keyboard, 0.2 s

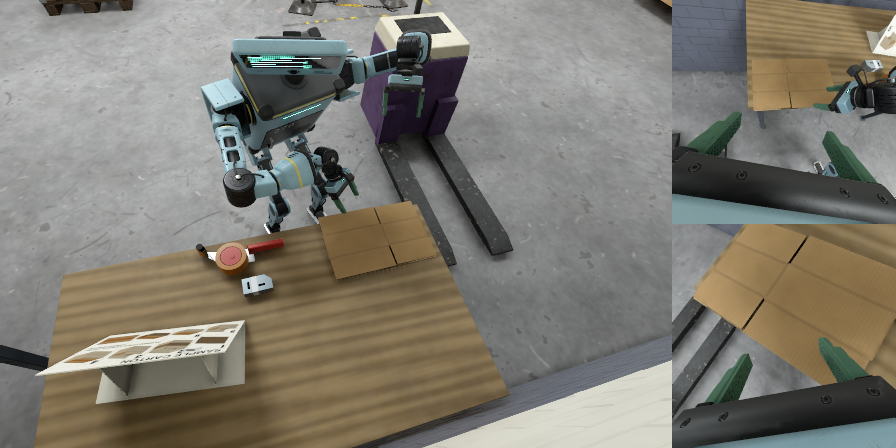R 108 1017 747, 47 84 -28, -50 0 -86, 90. L 275 761 955, -1 77 -64, -100 0 2, 110. Base. Camera 1115, 5 84 53, 100 -5 0

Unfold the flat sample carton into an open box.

B 20 33 -2.4
